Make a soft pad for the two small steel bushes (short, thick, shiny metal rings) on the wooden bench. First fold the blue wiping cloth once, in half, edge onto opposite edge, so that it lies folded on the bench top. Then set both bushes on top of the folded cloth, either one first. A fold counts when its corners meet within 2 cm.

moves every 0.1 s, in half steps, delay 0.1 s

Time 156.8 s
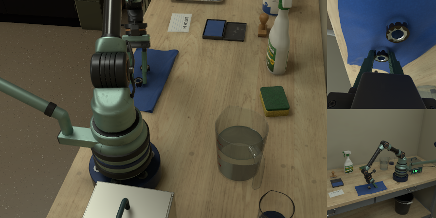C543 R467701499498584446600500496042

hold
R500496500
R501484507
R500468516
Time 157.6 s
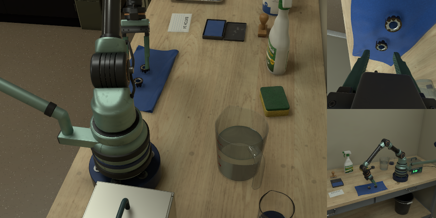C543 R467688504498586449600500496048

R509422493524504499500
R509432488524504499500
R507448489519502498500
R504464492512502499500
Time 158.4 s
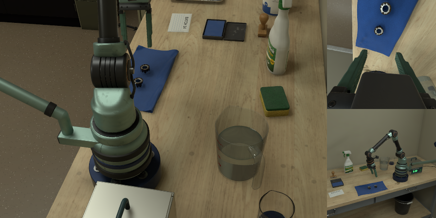C543 R470669502498595469600500492061

hold
hold
hold
hold
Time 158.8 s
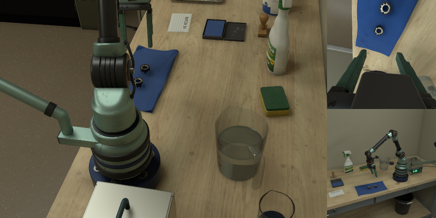C543 R470669502498595469600500492061

hold
hold
hold
hold
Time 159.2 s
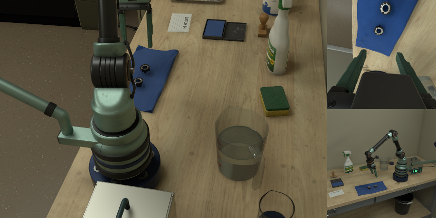C543 R470669502498595469600500492061

done
